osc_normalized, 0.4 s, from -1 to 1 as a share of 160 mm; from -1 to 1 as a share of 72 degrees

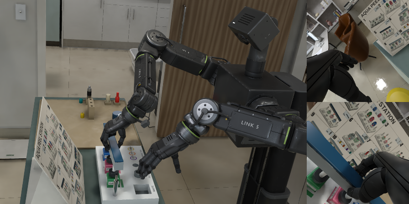R 527 0 163, -1 -8 -100, 100 1 -1, 22, tips 12 20 104, 20 55 105, 6 55 106, -8 36 47, -18 36 43. L 453 344 289, 0 0 -100, -100 0 0, 81, tips 13 10 103, 18 -89 104, 3 -90 105, -11 -90 102, -24 -88 86. Base. Camera 709 1143 836, -24 -89 -39, -97 21 11

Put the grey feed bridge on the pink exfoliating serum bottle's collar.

[-0.002, -0.011, -0.001, 0.000, 0.000, 0.000, 0.81, 0.000, 0.000, 0.000, 0.000, 0.000, 0.000, 0.000, 0.000, 0.000, 0.000, 0.000, 0.000, 0.000, 0.000, 0.000, 0.000, 0.000, 0.000, 0.000, 0.000, 0.000, -1.00, 0.000, 0.000, 0.000, 0.000, 0.000, 0.000, 0.000, 0.000, 0.000, 0.000, 0.000, 0.000, 0.000, 0.000, 0.000, 0.000, 0.000, 0.000]
